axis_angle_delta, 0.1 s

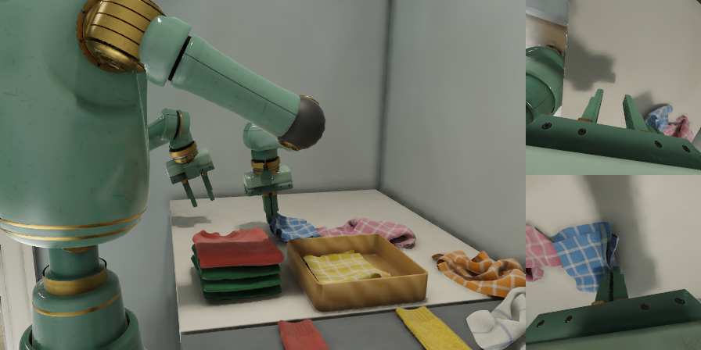R 449 -92 843, 14 -1 -99, -91 39 -13, 3. L 344 68 870, 33 -3 -94, 86 -39 32, 36. Base. Camera -233 -977 1222, 58 78 -24, 81 -59 1

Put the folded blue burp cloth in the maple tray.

right position: 0.3 -0.6 2.4; rotation: -0.43 -0.77 0.48 3.2; gripper: 0.1
left position: 0.0 0.0 0.0
base: 0.0 0.0 0.0
